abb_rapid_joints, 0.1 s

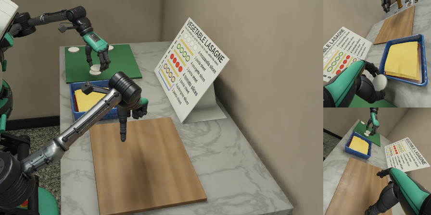R joints 101 75 -63 100 116 -84 -36, 494 -290 159, 0 -1 -100, 42 91 -1, 96, tips 15 -12 123, 24 104 125, 6 106 125, -10 40 66, -21 39 60. L joints 81 71 -49 122 93 -73 1, 474 189 108, 0 0 -100, -67 74 0, 45, tips 15 -15 124, 23 -75 126, 6 -76 125, -10 -42 61, -21 -40 55. Torso joints 158. Base. Camera 317 -1045 771, 28 77 -57, 95 -30 6
T_ROB_R: MoveAbsJ [100.5,74.6,-63.4,100.3,115.7,-83.7,-35.6], vmax, fine, tool0;
T_ROB_R: g_MoveTo 96.0;
T_ROB_R: Set_thumb [14.8,-12.0,122.7];
T_ROB_R: Set_index [23.7,104.2,124.8];
T_ROB_R: Set_middle [6.3,106.5,125.4];
T_ROB_R: Set_ring [-9.9,40.3,65.9];
T_ROB_R: Set_little [-20.9,38.9,59.8];
T_ROB_L: MoveAbsJ [80.6,71.2,-49.0,122.2,93.3,-72.8,1.0], vmax, fine, tool0;
T_ROB_L: g_MoveTo 45.0;
T_ROB_L: Set_thumb [15.2,-15.3,124.2];
T_ROB_L: Set_index [23.3,-75.0,125.7];
T_ROB_L: Set_middle [6.0,-75.6,125.3];
T_ROB_L: Set_ring [-10.2,-41.6,60.6];
T_ROB_L: Set_little [-21.3,-40.3,55.0];
Set_torso [158.4];
Set_base [0.0,0.0,0.0];

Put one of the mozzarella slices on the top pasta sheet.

T_ROB_R: MoveAbsJ [100.6,74.6,-63.4,100.2,115.7,-83.7,-35.7], vmax, fine, tool0;
T_ROB_R: Set_thumb [14.8,-12.1,122.6];
T_ROB_R: Set_index [23.7,105.7,124.6];
T_ROB_R: Set_middle [6.3,106.6,125.4];
T_ROB_R: Set_ring [-9.9,40.3,66.0];
T_ROB_R: Set_little [-20.6,39.0,60.0];
T_ROB_L: MoveAbsJ [83.1,63.4,-51.1,123.5,87.9,-74.7,8.8], vmax, fine, tool0;
T_ROB_L: g_MoveTo 30.2;
T_ROB_L: Set_thumb [15.3,-18.9,123.6];
T_ROB_L: Set_index [23.0,-73.2,125.6];
T_ROB_L: Set_middle [6.0,-73.7,125.0];
T_ROB_L: Set_ring [-10.4,-41.8,60.3];
T_ROB_L: Set_little [-20.9,-40.2,54.9];
Set_base [0.2,0.0,0.0];
